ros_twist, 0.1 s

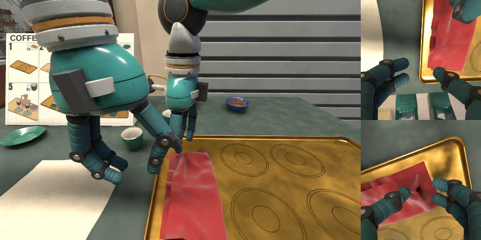R 464 -4 56, 0 0 -100, 95 -31 0, 29, tips 0 -23 145, 12 23 146, -12 23 146. L 342 62 107, -1 -14 -99, -2 -99 14, 32, tips 0 25 145, 12 -24 147, -12 -23 146. Base. Head 0 30. Camera 199 0 261, 87 0 -50, 0 -100 0

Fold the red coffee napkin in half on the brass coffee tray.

right_twist: {linear: {x: 0.000, y: 0.007, z: -0.054}, angular: {x: -0.01, y: 0.01, z: -0.08}}
right_gripper: {position: 0.024}
right_thumb: {thumb_x: 0.000, thumb_y: 0.014, thumb_z: -0.005}
right_index: {index_x: 0.000, index_y: 0.000, index_z: 0.000}
right_middle: {middle_x: 0.000, middle_y: 0.000, middle_z: 0.000}
left_twist: {linear: {x: 0.000, y: 0.000, z: 0.000}, angular: {x: 0.00, y: 0.00, z: 0.00}}
left_gripper: {position: 0.032}
left_thumb: {thumb_x: 0.000, thumb_y: 0.000, thumb_z: 0.000}
left_index: {index_x: 0.000, index_y: 0.000, index_z: 0.000}
left_middle: {middle_x: 0.000, middle_y: 0.000, middle_z: 0.000}
cmd_vel: {linear: {x: 0.000, y: 0.000}, angular: {z: 0.00}}
head: {pan: 0.00, tilt: 0.00}
